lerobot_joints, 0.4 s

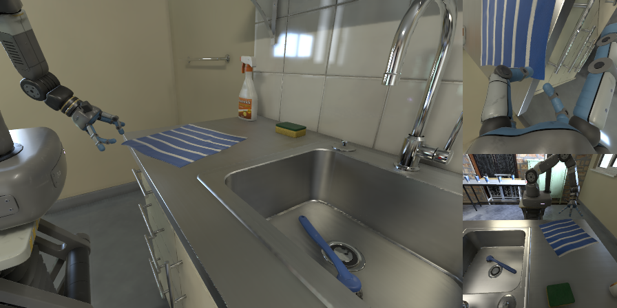R joints -79 51 104 -62 53 -22, 248 325 933, 67 -22 -71, -61 37 -70, 26, tips 0 -23 121, 95 0 109, 0 16 120, -94 0 111. Torso joints 312. Camera 198 -447 1150, 49 79 -38, 85 -53 0
{"j1.pos": -78.9, "j2.pos": 51.5, "j3.pos": 103.7, "j4.pos": -62.2, "j5.pos": 52.7, "j6.pos": -21.9, "grip.pos": 21, "thumb_x.pos": 0.0, "thumb_y.pos": -23.0, "thumb_z.pos": 120.9, "index_x.pos": 95.4, "index_y.pos": 0.0, "index_z.pos": 109.1, "middle_x.pos": 0.0, "middle_y.pos": 16.4, "middle_z.pos": 119.7, "ring_x.pos": -93.8, "ring_y.pos": 0.0, "ring_z.pos": 110.8, "t1.pos": 311.6}

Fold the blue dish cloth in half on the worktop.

{"j1.pos": -78.6, "j2.pos": 55.0, "j3.pos": 102.3, "j4.pos": -63.8, "j5.pos": 51.5, "j6.pos": -19.6, "grip.pos": 31, "thumb_x.pos": 0.0, "thumb_y.pos": -26.9, "thumb_z.pos": 123.3, "index_x.pos": 96.3, "index_y.pos": 0.0, "index_z.pos": 108.9, "middle_x.pos": 0.0, "middle_y.pos": 26.2, "middle_z.pos": 123.4, "ring_x.pos": -96.8, "ring_y.pos": 0.0, "ring_z.pos": 107.8, "t1.pos": 311.5}
